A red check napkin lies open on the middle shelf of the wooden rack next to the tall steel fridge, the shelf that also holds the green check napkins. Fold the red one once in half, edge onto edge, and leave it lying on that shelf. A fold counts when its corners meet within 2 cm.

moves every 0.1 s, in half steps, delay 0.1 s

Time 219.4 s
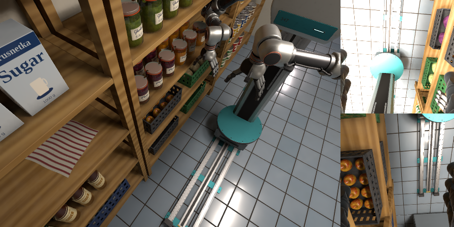C556 R560701471500600500583500444126t500425645i523574647m500574647r477574647e570658554 L584650385500600500417500556126t500576645i523426647m500426647r477426647e664599364

hold
L499502502
L498506508505498503500
L499516521514498504500
L500526533522496506500
L498532546530492507500
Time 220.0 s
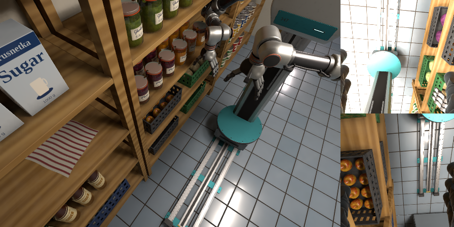C556 R560701471500600500583500444126t500425645i523574647m500574647r477574647e570658554 L584652387498600505417496555126t500576645i523426647m500426647r477426647e665601364

L497536558538488509500e520554496
L498538570546484511500e529564496
L499534577554480512500e536580499
L499528581561474511500e544594505
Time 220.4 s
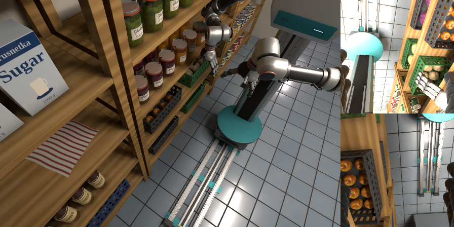C556 R560701471500600500583500444126t500425645i523574647m500574647r477574647e570658555 L583660403489593535413474541126t500576645i523426647m500426647r477426647e671618364

L500520580567468508500e549602512
L501510573573462506500e560606518
L501500563579456502500e570608525
L502494543583450497500e579612535
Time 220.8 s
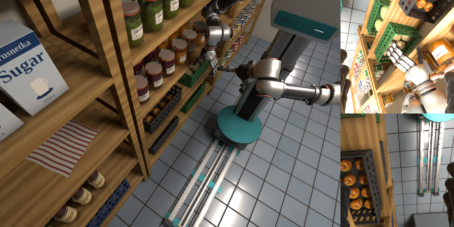C556 R560701471500600500583500444126t500425645i523574647m500574647r477574647e570658555 L582662420470564571409458499126t500576645i523426647m500426647r477426647e683640367

L503494521586446492500e587610546
L508498497588444487500e595604556
L514508476588442482500
L521524457586440477500e605588572
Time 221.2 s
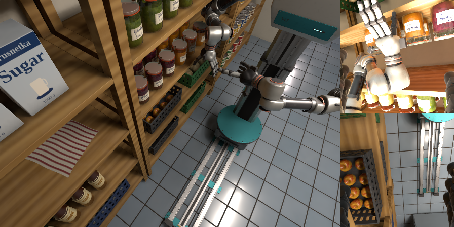C556 R560701471500600500583500444126t500425645i523574647m500574647r477574647e570658555 L582660424445523580417479449126t500576645i523426647m500426647r477426647e697656375

L530542441587440471500e609574574
L540562430586442468500e610564581
L552582427583444466500e609552587
L565600433580446463500e607538586
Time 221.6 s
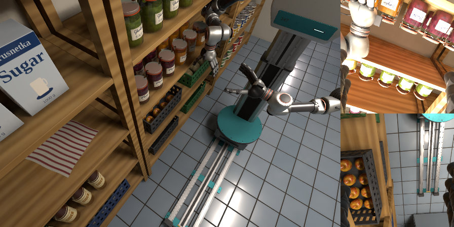C556 R560701471500600500583500444126t500425645i523574647m500574647r477574647e570658555 L589670409413493548454546424126t500576645i523426647m500426647r477426647e725675395

L578610442576450461500e604526585
L587616453571452463500e598516582
L591618466564456464500
L595614481557462463500
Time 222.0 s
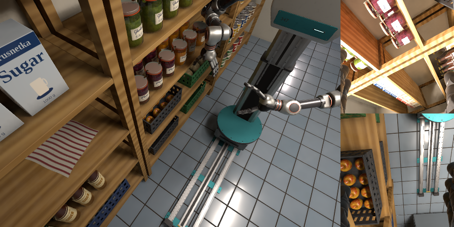C556 R560701471500600500583500444126t500425645i523574647m500574647r477574647e570658555 L604691398401501516493585448126t500576645i523426647m500426647r477426647e742678407

L595606492552466465500
L589594500545470470500
L581580507539474474500
L570564511531480477500
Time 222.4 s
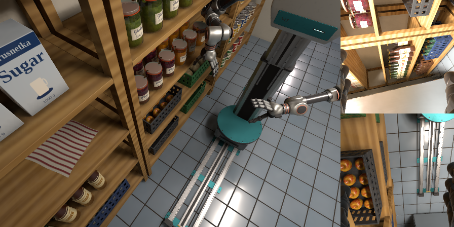C556 R560701471500600500583500444126t500425645i523574647m500574647r477574647e570658555 L626717395404526494526596492126t500576645i523426647m500426647r477426647e760676422

L553548510524484483500
L536534508517488488500
L520518505508494493500
L508506502
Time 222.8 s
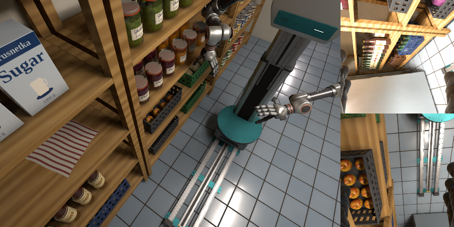C556 R560701471500600500583500444126t500425645i523574647m500574647r477574647e570658555 L636726397408537490536593510126t500576645i523426647m500426647r477426647e765674426

hold
hold
R505500498499498497500
R533504491494494488500e484482510
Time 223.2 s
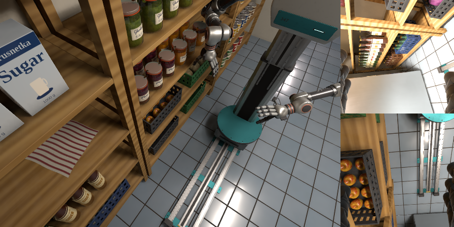C556 R560701471501600500583499445126t500425645i523574647m500574647r477574647e570658554 L637727397408539489538592511126t500576645i523426647m500426647r477426647e766674426

R564508482488488479500e491484514
R578510480484486473500
R581512479484484473500
R579510478484484473500
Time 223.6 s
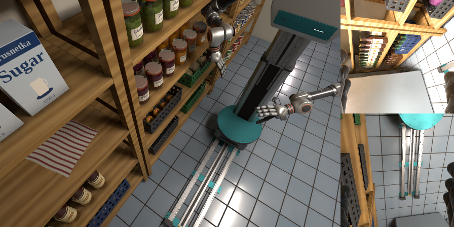C556 R576704466519598491587479454126t500425645i523574647m500574647r477574647e571657556 L637727397408539489538592511126t500576645i523426647m500426647r477426647e766674426

R579510478485486471500e528518502
R579512478485486471500e531520499
R579512478484484473500e529518499
R579510478484484473500e527518495
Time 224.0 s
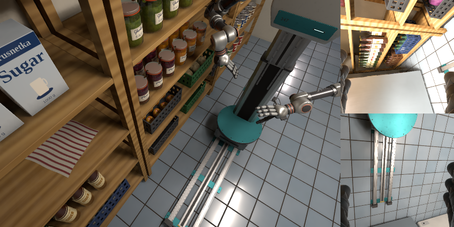C556 R592706462537591485585460466126t500425645i523574647m500574647r477574647e576660556 L637727397408539489538592511126t500576645i523426647m500426647r477426647e766674426

R579510478484486473500e528520493
R577512477484486473500e528520491
R577512477484484473500e528520487
R580512476485484471500e527522484
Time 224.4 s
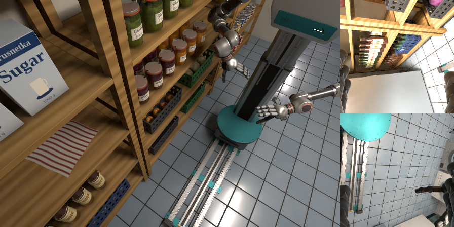C556 R612708456560578480576437483126t500425645i523574647m500574647r477574647e583665553 L637727397408539489538592511126t500576645i523426647m500426647r477426647e766674426

R579512478485486471500e528522482
R577512477484486473500e529524481
R577512477484486473500e530524474
R577512477484486473500e532524471
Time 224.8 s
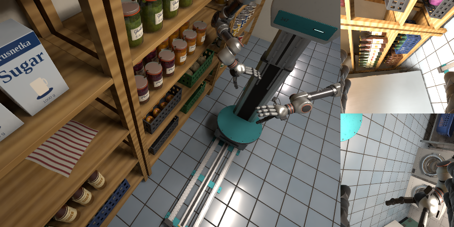C556 R630710451577561480562421499126t500425645i523574647m500574647r477574647e590671549 L637727397408539489538592511126t500576645i523426647m500426647r477426647e766674426

R573510477485486475500e530522470
R546506487492490485500
hold
hold
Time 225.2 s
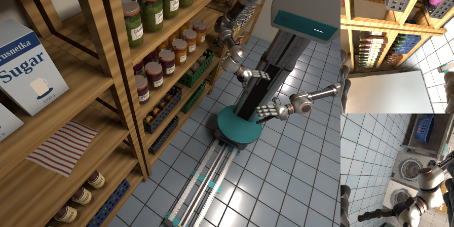C556 R641712448585550482552415509126t500425645i523574647m500574647r477574647e594674544 L637727397408539489538592511126t500576645i523426647m500426647r477426647e766674426

hold
hold
hold
B501500499
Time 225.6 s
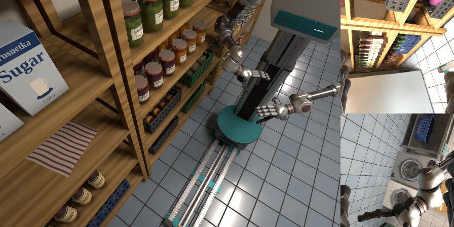C556 R640712449585550482552415509126t500425645i523574647m500574647r477574647e594674544 L637727397408539489538592511126t500576645i523426647m500426647r477426647e766674426

B504500497
B507500493
B512500489
B516500485
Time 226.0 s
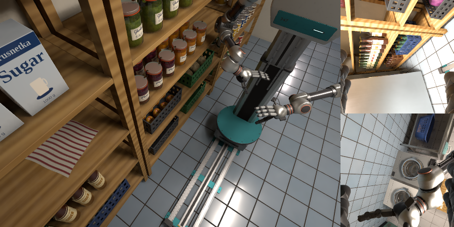C556 R638711447584550480552415508126t500425645i523574647m500574647r477574647e593674544 L634727396408539491538592510126t500576645i523426647m500426647r477426647e763674422

B520501481
B524501477
B528501474
B532502471
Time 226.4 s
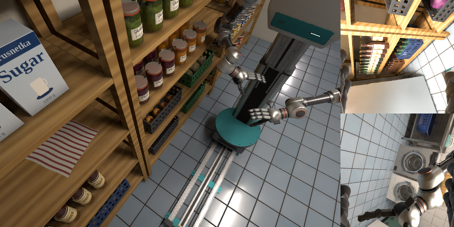C556 R630711441583550475552415504126t500425645i523574647m500574647r477574647e592674541 L622727390408539497538592508126t500576645i523426647m500426647r477426647e753674408

B536503468
B540505465
B544506461
B548508458
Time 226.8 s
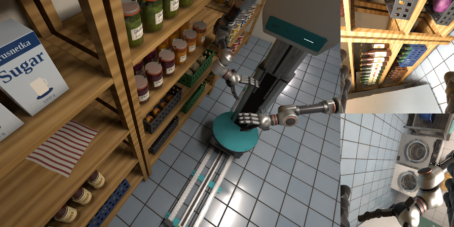C556 R617711431580550466553415499126t500425645i523574647m500574647r477574647e589674534 L604727382408539507539592503126t500576645i523426647m500426647r477426647e735674386

B551511456
B555513454
B558515452
B560518450
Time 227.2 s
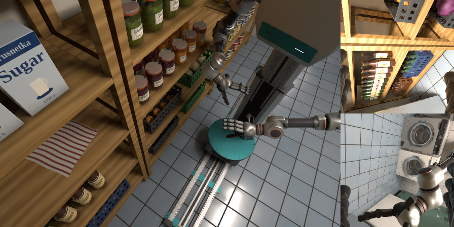C556 R602711420575550457552415492126t500425645i523574647m500574647r477574647e588674527 L583727372410539518539592499126t500576645i523426647m500426647r477426647e717674364

B561522449
B562525447
B564528445
B564532444
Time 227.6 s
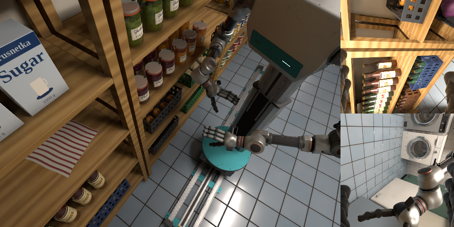C556 R580711402566550444550415483126t500425645i523574647m500574647r477574647e585674508 L553727358414539534538592491126t500576645i523426647m500426647r477426647e679674322

B564535444
B563538444
B561541444
B560543444
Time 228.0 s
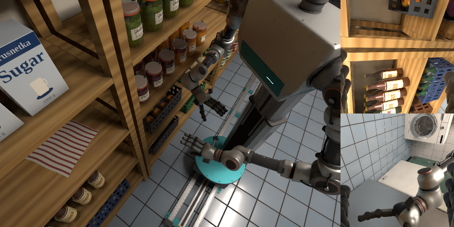C556 R562712386557550434547415476126t500425645i523574647m500574647r477574647e584674493 L529727347421539547537592486126t500576645i523426647m500426647r477426647e653674297

R502500500 B557546444
B554548444
B551548445
L500500500 B548549447
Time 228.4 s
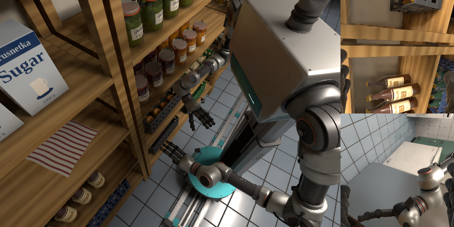C556 R542712366543550425541415467126t500425645i523574647m500574647r477574647e583674465 L502727335431539561533592479126t500576645i523426647m500426647r477426647e609674259

B544549448
B540549450
B536548452
B532547454
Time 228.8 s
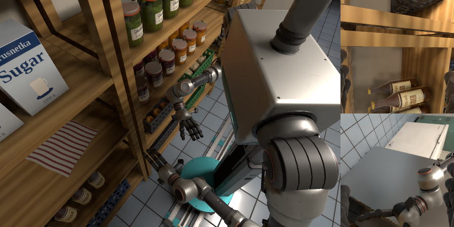C556 R528712351531550419535415461126t500425645i523574647m500574647r477574647e583674443 L483727326442539571530592474126t500576645i523426647m500426647r477426647e577674235

B528545456
B525542458
B522540461
B519537465
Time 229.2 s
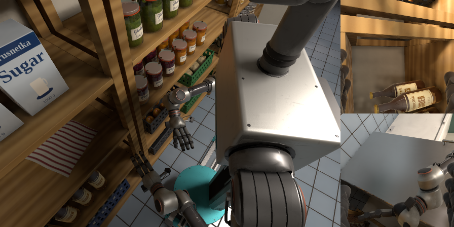C556 R518712340520550416530415457126t500425645i523574647m500574647r477574647e585674423 L470727321451539578526592471126t500576645i523426647m500426647r477426647e552674217

B516534468
B513531470
B511527474
B509523478
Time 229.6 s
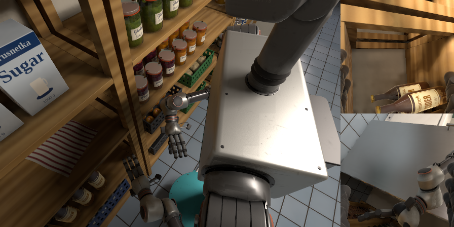C556 R512712332512550414526415454126t500425645i523574647m500574647r477574647e586674409 L462727317459539582523592468126t500576645i523426647m500426647r477426647e534674207

B507519481
B505514484
B502506488
B500501493
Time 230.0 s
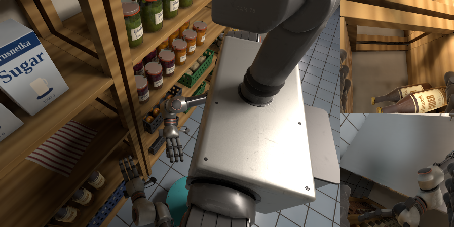C556 R509712328508550414524415453126t500425645i523574647m500574647r477574647e587674402 L459727316463539584522592467126t500576645i523426647m500426647r477426647e525674203

B500499497
hold
hold
hold
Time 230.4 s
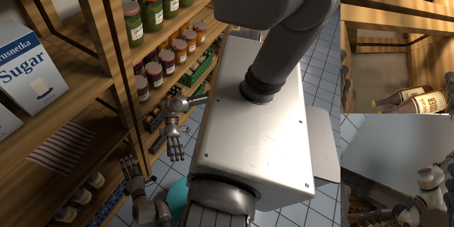C556 R510712330508550414524415453126t500425645i523574647m500574647r477574647e588674402 L460727318463539584521592467126t500576645i523426647m500426647r477426647e525674203

hold
hold
hold
hold
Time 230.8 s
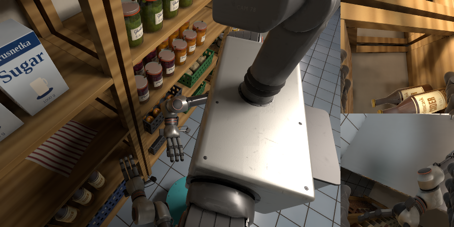C556 R510712329508550414524415453126t500425645i523574647m500574647r477574647e587674402 L459727318463539585521592467126t500576645i523426647m500426647r477426647e525674203

hold
hold
R500498500 L500498500
R500490500e500490500 L500488500e500490500
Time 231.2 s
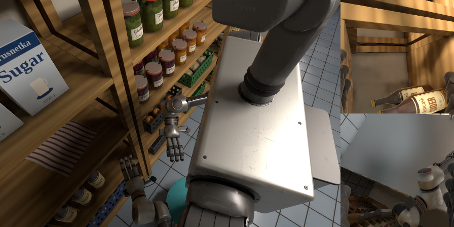C556 R509711329508550414524415453126t500425645i523574647m500574647r477574647e587674402 L459727318463539585521592467126t500576645i523426647m500426647r477426647e525674203

R500476500e500476500 L500476500e500476500
R500470500e500468500 L500472500e501470501
R500478500e500476500 L500480500e500476503
hold
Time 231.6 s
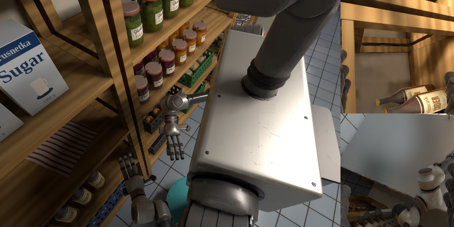C556 R509706329508550414524415453126t500425645i523574647m500574647r477574647e587668402 L459721318463539584522592467126t500576645i523426647m500426647r477426647e525669203

R500500500
hold
hold
hold
E514512
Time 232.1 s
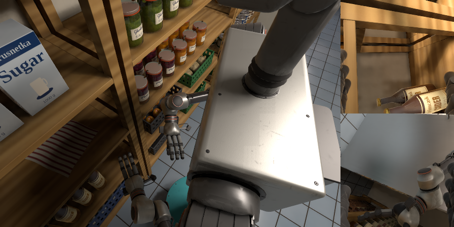C556 R509706329508550414524415453126t500425645i523574647m500574647r477574647e587668402 L459721318463539584521592467126t500576645i523426647m500426647r477426647e525669203

E541535
E575565
E604590
E619603
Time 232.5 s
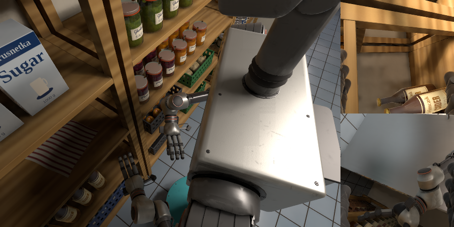C556 R509706329508550414524415453126t500425645i523574647m500574647r477574647e587668402 L459721318463539585521592467126t500576645i523426647m500426647r477426647e525669203

E617601
E597584
E563555
hold
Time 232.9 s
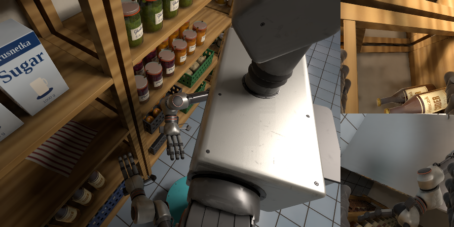C556 R509706329508550414524415453126t500425645i523574647m500574647r477574647e587668402 L459721318463539585521592467126t500576645i523426647m500426647r477426647e525669203

hold
hold
hold
hold
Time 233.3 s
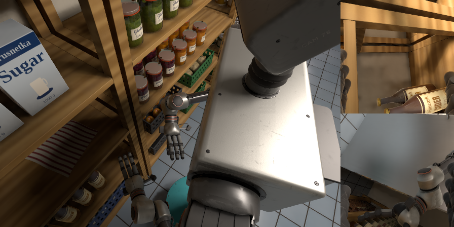C556 R509706329508550414524415453126t500425645i523574647m500574647r477574647e587668402 L459721318463539585521592467126t500576645i523426647m500426647r477426647e525669203

hold
L470468496494488497500t500498500i500502500m500502500r500502500
L439438495487476493500t500497500i500501500m500501500r500501500
L429428494485472491500t500491503i500504501m500504501r500504501
L429428494485472491500t500499500i500502500m500502500r500502500
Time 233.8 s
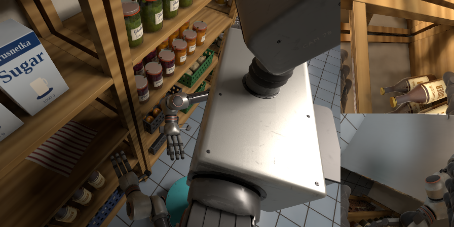C556 R509706329508550414524415453126t500425645i523574647m500574647r477574647e587668402 L451713317456545577528589465126t500573645i523427647m500427647r477427647e522668203

L429428494483472491500t500495502i500503501m500503501r500503501
L429428496483472491500t500485503i500508502m500508502r500508502
L429426496485472491500t500500499i500499500m500499500r500499500
L427426496485472493500t500493502i500504501m500504501r500504501
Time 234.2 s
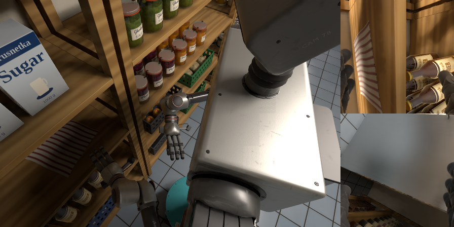C556 R509706329508550414524415453126t500425645i523574647m500574647r477574647e587668402 L433695314443558559544581462112t500563648i523433648m500433648r477433648e508670208

L427428496483472493500t500507497i500498498m500498498r500498498
L428434498483472489500t500499500i500501500m500501500r500501500
L425464514483478483500t500491501i500504501m500504501r500504501
L424496530480484476500t500504498i500498499m500498499r500498499
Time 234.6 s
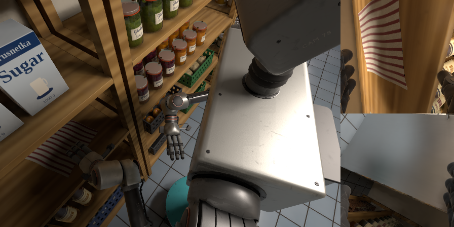C556 R510706329508550414524415453126t500425645i523574647m500574647r477574647e587668402 L417683314440569540558573463114t500565647i523433648m500433648r477433648e493671223

L427510538480486472500i500498499m500498499r500498499
L431512538481486469500
L435514539483488469500
L437514541486488471500
